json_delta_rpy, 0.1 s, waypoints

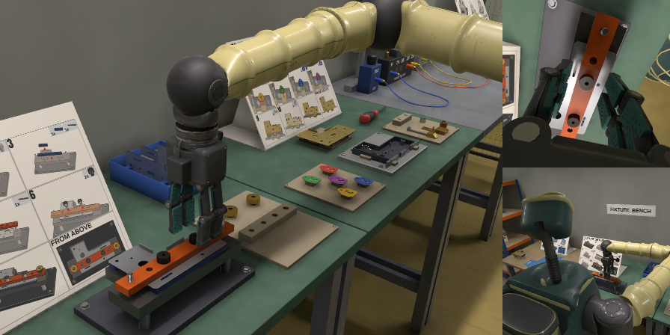R 665 97 126, 0 -1 -100, -100 6 0, 46. Camera 186 718 594, 47 -77 -42, -84 -54 5

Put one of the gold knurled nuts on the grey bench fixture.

{"arm": {"position": {"x": 10.6, "y": -15.7, "z": 22.7}, "rotation": {"roll": 0.0, "pitch": 0.0, "yaw": 5.0}}}
